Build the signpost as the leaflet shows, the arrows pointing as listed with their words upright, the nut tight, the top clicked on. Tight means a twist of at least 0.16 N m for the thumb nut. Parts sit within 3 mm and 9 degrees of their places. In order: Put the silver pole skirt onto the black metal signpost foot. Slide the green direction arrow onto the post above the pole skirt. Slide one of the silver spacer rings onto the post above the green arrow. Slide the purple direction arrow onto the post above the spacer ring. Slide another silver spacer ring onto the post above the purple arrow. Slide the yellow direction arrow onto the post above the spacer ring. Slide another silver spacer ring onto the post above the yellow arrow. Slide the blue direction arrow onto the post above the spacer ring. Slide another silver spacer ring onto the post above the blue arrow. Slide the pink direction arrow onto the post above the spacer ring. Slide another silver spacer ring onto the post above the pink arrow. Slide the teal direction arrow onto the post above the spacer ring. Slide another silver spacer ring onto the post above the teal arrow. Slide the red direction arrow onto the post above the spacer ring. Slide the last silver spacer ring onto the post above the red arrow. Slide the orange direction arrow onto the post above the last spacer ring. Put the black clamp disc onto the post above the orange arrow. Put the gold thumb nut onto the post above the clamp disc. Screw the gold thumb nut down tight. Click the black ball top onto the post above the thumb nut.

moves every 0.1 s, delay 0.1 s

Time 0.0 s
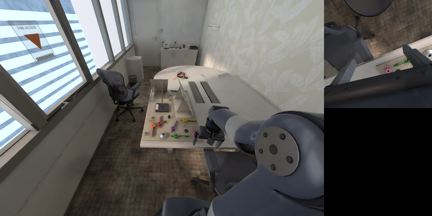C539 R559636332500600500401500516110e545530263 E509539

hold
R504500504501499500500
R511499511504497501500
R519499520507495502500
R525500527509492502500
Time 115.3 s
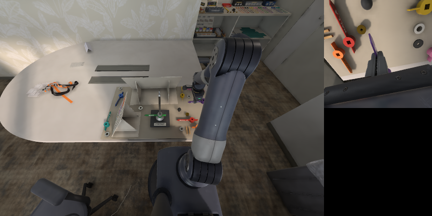C556 R563661367512599502486500599002e548540311 E500556

R495483485499484500500
R496483485500484500500
R497483485500483500500
R498483486500483500500
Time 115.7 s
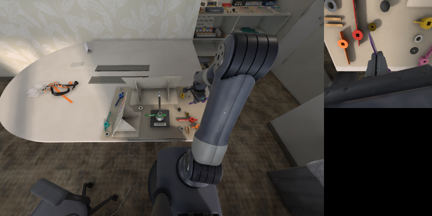C556 R561654361511599505461500592002e546534301 E500556

R499483487500484500500
R499483487500483500500
R498484487500483500500
R498483488500483500500
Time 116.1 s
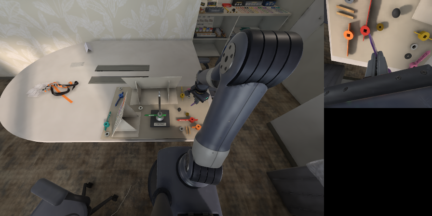C556 R561647356510599508439500579002e545529292 E500556

R498483488500484500500
R498484489500483500500
R498485489499483500500
R498485490499483500500
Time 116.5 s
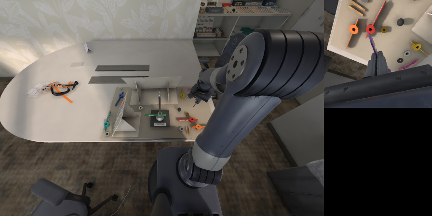C556 R559640351507599509421500561002e544526283 E500556

R498485490500483500500
R498486491500484500500
R498486492500484500500
R498486492500483500500
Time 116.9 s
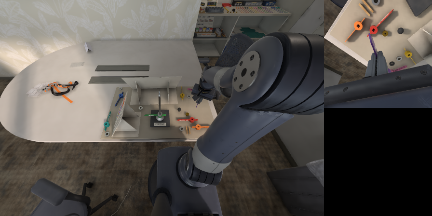C556 R558634347505599511408500540002e543525275 E500556

R497486493500483500500
R497487494500483500500
R497487495500483500500
R496487495500483501500
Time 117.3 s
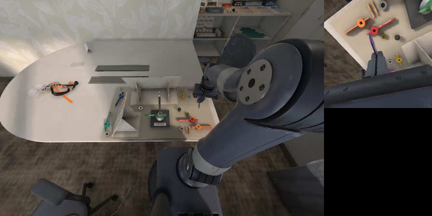C556 R557628345502599512401500514002e542524268 E500556

R496487496500484501500
R496488497500484500500
R496488498500483500500
R495488498500483500500
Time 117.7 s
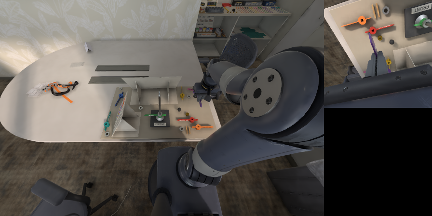C556 R555623343498599512401500489002e541523264 E500556

R494489498500484500500
R494489499500483500500
R494488500500483500500
R493488501500483500500
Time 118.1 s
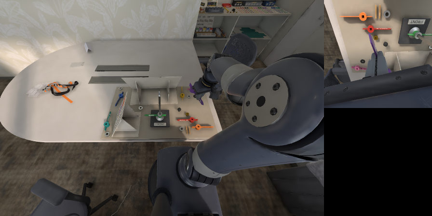C556 R552618343496599511407500464002e540523262 E500556

R493488502500483500500
R493489502500483500500
R493489502500483500500
R493488503500483500500
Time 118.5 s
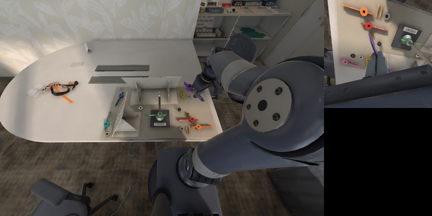C556 R549613344493599510419500441002e540523261 E500556

R492489503500484501500
R490490504500483501500
R490490504500483500500
R489490504500484500500
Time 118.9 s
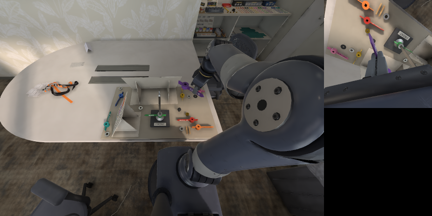C556 R545608346491599507437500423002e540523262 E500556

R487491504500483500500
R484492503500483500500
R482493503500483500500
R479494504500484501500
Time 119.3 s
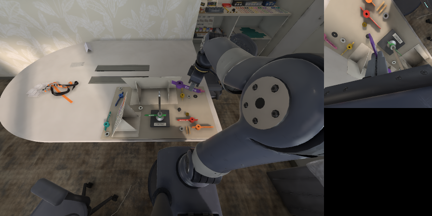C556 R538605347490599505459500409002e540523263 E500556

R476495504500484501500
R471498504500483500500
R467500503500483500500
R468501502500485501500
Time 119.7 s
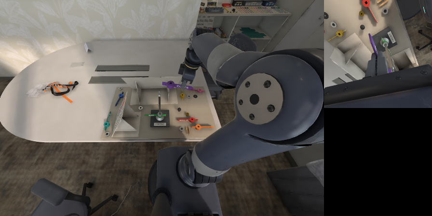C556 R525604349489599502483500401002e539523267 E500556

R472502501500488501500
R478504500501491501500
R483506500501493501500
R491505500500496500500
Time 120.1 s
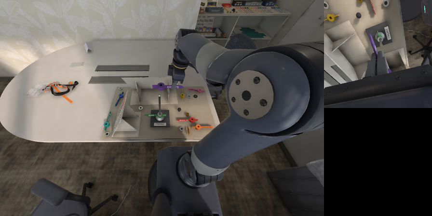C556 R515605349488599500498500400002e538524269 E500556

hold
hold
hold
hold
hold
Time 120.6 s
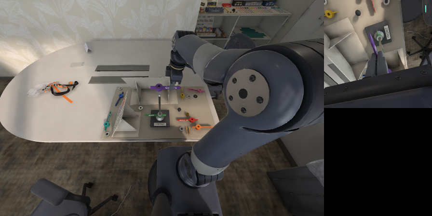C556 R514606350488599500499500400002e537524270 E500556

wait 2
R501504500
R501507500
R501505500
hold
R500500499
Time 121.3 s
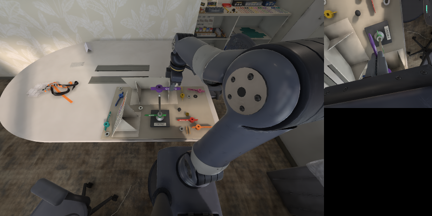C556 R514608350488599500499500400002e537524271 E500556

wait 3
R501501500
R501503500
R501505500500499501500
R500505499
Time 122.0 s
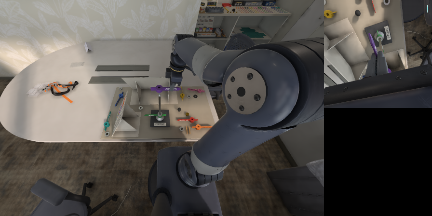C556 R514609350488599500499500400002e537524271 E500556

R500505499
R500505500
R501505500
R501505500
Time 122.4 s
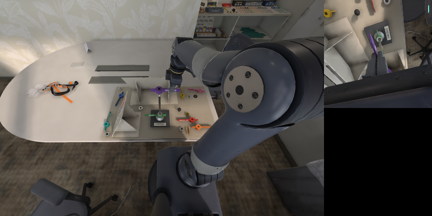C556 R514612350488599500500500400002e537524272 E500556

R501505499
R501506499
R500506500
R500505500
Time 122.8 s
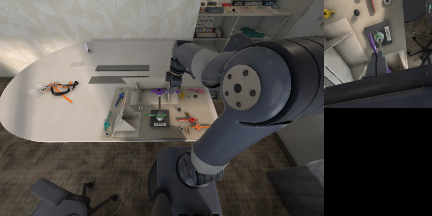C556 R514614350488599500500500400002e537524273 E500556

R501503500
R501501500
hold
hold
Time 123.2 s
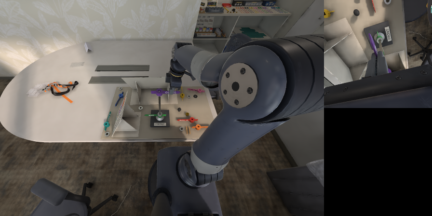C556 R514616350488599500500500400002e537524274 E500556

hold
R501500499
R501502498501501500500
R501503498
R500504499500500500500
R500505500
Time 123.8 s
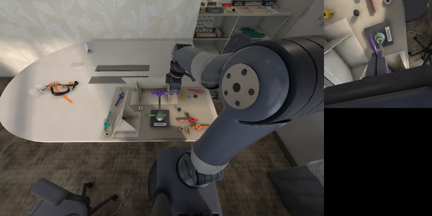C556 R514617349488599501499501400002e537524273 E500556

R500506500
R501505500
R501505500
R501505499
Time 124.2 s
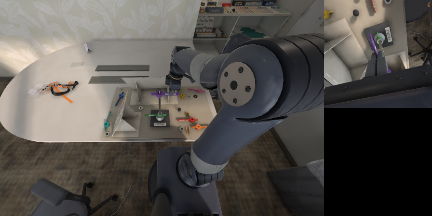C556 R514619350488599500499500400002e537524275 E500556

R501505499
R500505500
R500506500
R501506499
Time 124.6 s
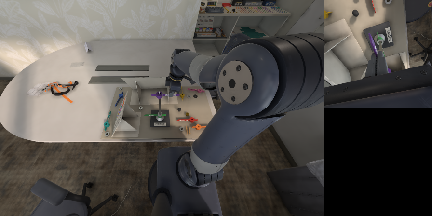C556 R514622350488599500499500400002e536525276 E500556

R501505499
R500505500
R500505500
R501505499
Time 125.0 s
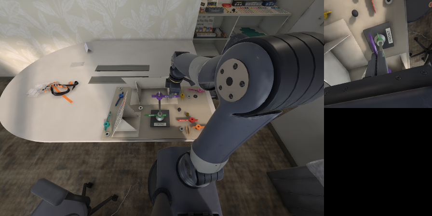C556 R514624350488599500499500400002e536525277 E500556

R500505499
R500505500
R500505500
R500505499
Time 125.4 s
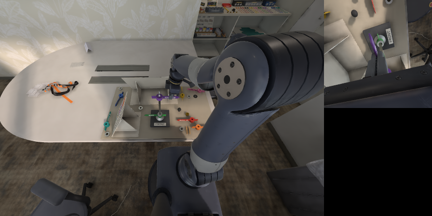C556 R514627350488599500499500400002e536525278 E500556

R500505499
R500505500
R500506500
R500505499
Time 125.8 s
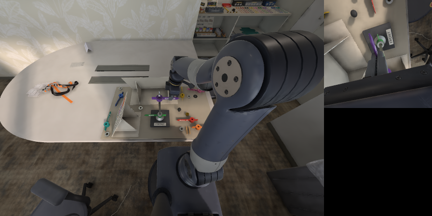C556 R514629350488599500499500400002e535526280 E500556

R500505499
R500505499
R500506500
R500506500
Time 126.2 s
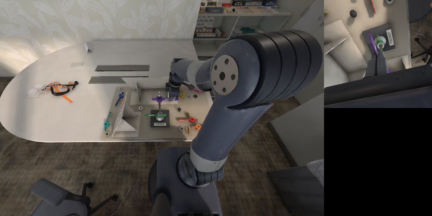C556 R514632349488599500499500400002e535526281 E500556

R500505500
R500505499
R500505499
R500505500
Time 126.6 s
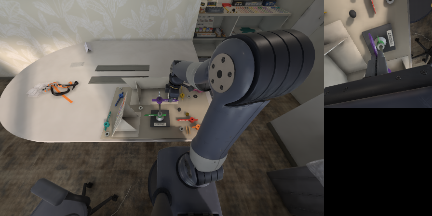C556 R514634350488599500499500400002e535526282 E500556

R500505500
R500506499
R500506499
R500505499
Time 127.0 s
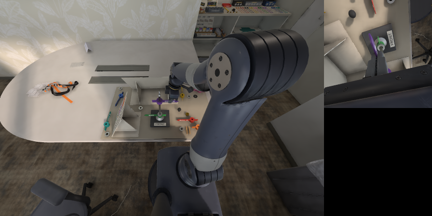C556 R514637349488599500499500400002e535527284 E500556

R500505500
R500506500
R500506500
R500505499
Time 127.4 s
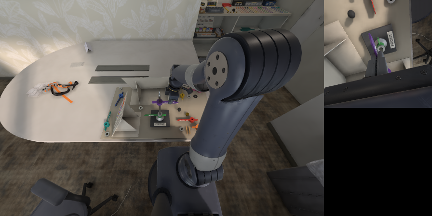C556 R514639350488599500499500400002e534527286 E500556

R500505499
R500505499
R500506499
R500506499
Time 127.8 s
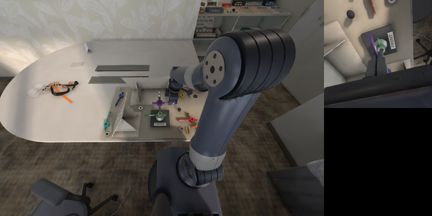C556 R514641350488599500499500400002e534528287 E500556

R500505500
R500505500
R500505499
R500505499
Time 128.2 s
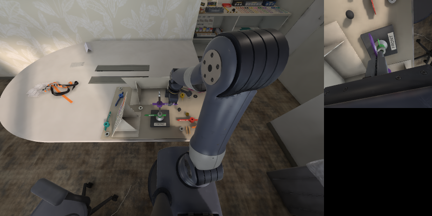C556 R514644350488599500499500400002e534528289 E500556

R500505499
R500506499
R501506499
R501505499
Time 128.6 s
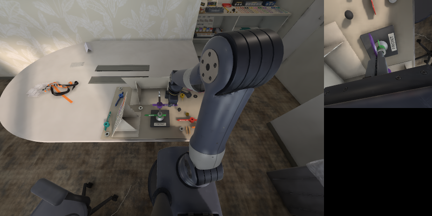C556 R514647349488599500499500400002e533529290 E500556

R500505499
R500505499
R501506499
R501506499
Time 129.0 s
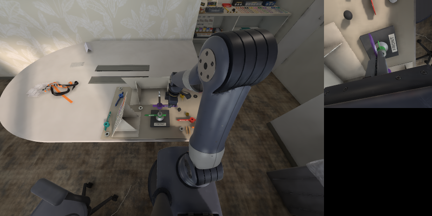C556 R514649349488599500499500400002e533530292 E500556

R500505499
R500505499
R501505499
R501505499
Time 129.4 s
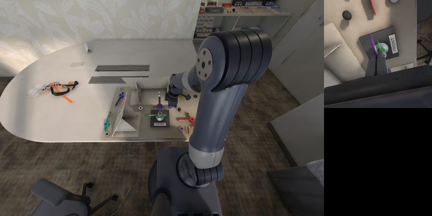C556 R514652349488599500499500400002e533530294 E500556

R500505499
R500505499
R501505499
R501505499
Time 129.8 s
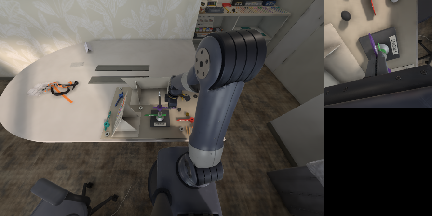C556 R514654349488599500499500400002e532531296 E500556

R500505499
R500505499
R500506499
R500506499
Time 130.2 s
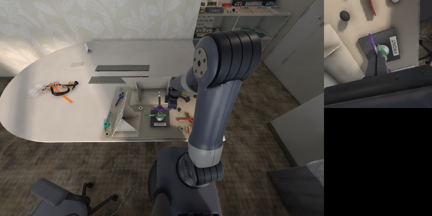C556 R514656349488599500499500400002e532532298 E500556

R500505499
R500505499
R500505499
R500505499
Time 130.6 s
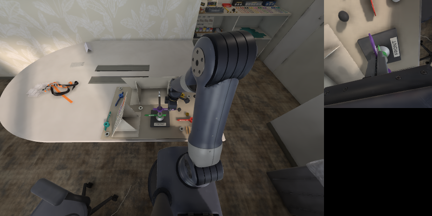C556 R514659349488599500499500400002e531533300 E500556

R500505499
R500506499
R500506499
R500505499
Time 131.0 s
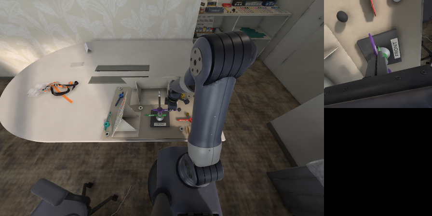C556 R514662349488599500499500400002e531534302 E500556

R500505499
R500505499
R500505499
R501505499
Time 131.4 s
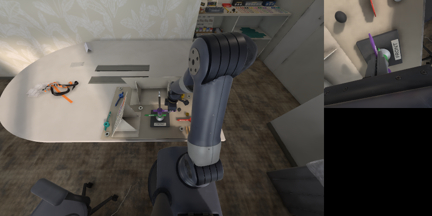C556 R514664349488599500499500400002e531535303 E500556

R501505499
R500506499
R500505499
R501505499
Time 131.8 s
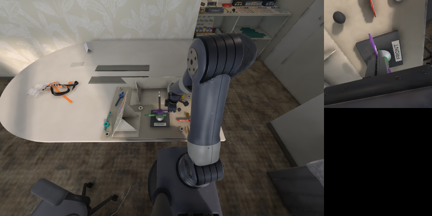C556 R514667349488599500499500400002e530536305 E500556

R501505499
R500505499
R500505499
R501505499
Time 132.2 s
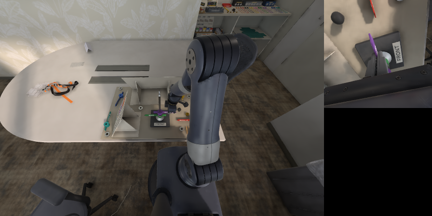C556 R514669349488599500499500400002e530538307 E500556

R501505499
R500505499
R500505499
hold
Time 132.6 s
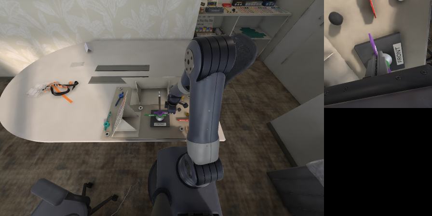C556 R514671349488599500499500400002e530539309 E500556

R501499499
hold
hold
hold
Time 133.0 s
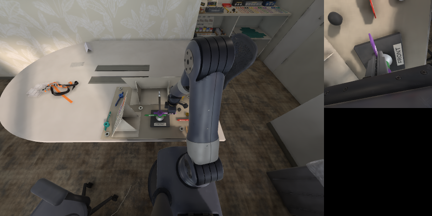C556 R515671349488599500499500400002e530539309 E500556

hold
hold
R500499499500500500516
hold
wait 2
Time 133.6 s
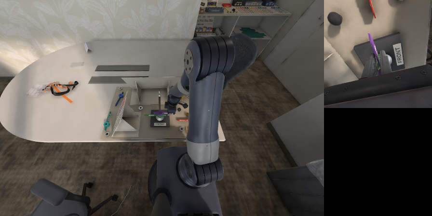C556 R514671349488599500499500400018e530539309 E500556

hold
hold
R504494500
R508487500
R513479499
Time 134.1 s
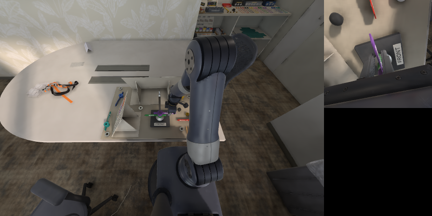C556 R516669349488599500499500400018e531537307 E500556

R516474499499502501500
R515478497497508502500
R512485496496513502500
R509491495495516502500
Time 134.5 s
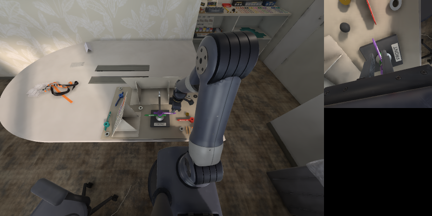C556 R522660348485599499488497401018e535533300 E500556

R507494495495516503500
R505496496495516503500
R504498495494516503500
R504499495494516503500
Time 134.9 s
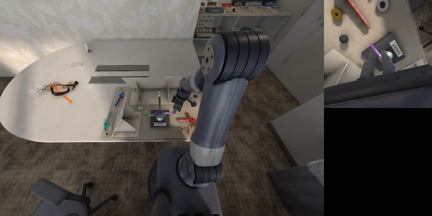C556 R524658346480598495464488407018e538533299 E500556

R505499495495516503500
R504499495495515502500
R503499496494515502500
R503500496494516503500
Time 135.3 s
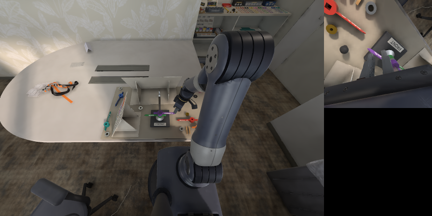C556 R526658345475597492444479420018e540533300 E500556

R503501496495516503500
R503501495495516503500
R503500495494516503500
R503500495494516502500
